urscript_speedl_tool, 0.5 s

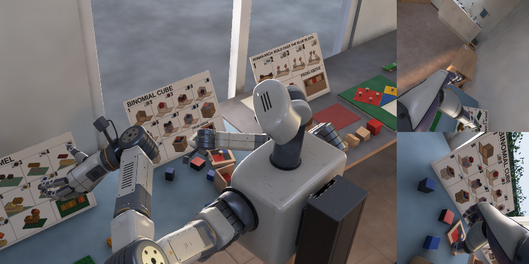R 38 1378 1557, 35 89 28, -63 0 77, 46, tips 15 5 125, 15 89 126, 6 44 74, -10 40 66, -22 39 60. L -327 870 926, -77 34 54, 43 -35 83, 96, tips 15 12 123, 21 -106 124, 4 -106 125, -13 -107 122, -28 -104 102. Base. Camera 2225, 1 63 78, 100 -1 0

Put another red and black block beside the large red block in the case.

speedl(in_tool([0.046, 0.071, 0.066, -0.23, -0.39, -0.34]), a=5) # right
rq_move(132) # right
set_thumb([0.000, 0.000, 0.000]) # right
set_index([0.000, 0.000, 0.000]) # right
set_middle([0.000, 0.000, 0.000]) # right
set_ring([0.000, 0.000, 0.000]) # right
set_little([0.000, 0.000, 0.000]) # right
speedl(in_tool([0.000, 0.000, 0.000, 0.00, 0.00, 0.00]), a=5) # left
rq_move(0) # left
set_thumb([0.000, 0.000, 0.000]) # left
set_index([0.000, 0.000, 0.000]) # left
set_middle([0.000, 0.000, 0.000]) # left
set_ring([0.000, 0.000, 0.000]) # left
set_little([0.000, 0.000, 0.000]) # left
set_base([0.000, 0.000, 0.000])
